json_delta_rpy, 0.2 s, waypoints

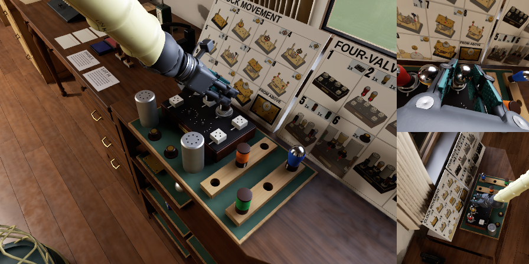R 922 -149 140, 72 -11 -69, -14 -99 1, 35. Camera 553 -599 596, 37 58 -73, 84 -54 -1

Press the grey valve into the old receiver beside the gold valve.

{"arm": {"position": {"x": 0.0, "y": 0.0, "z": -14.0}, "rotation": {"roll": 0.0, "pitch": 0.2, "yaw": 0.0}, "grip": 0.22}}
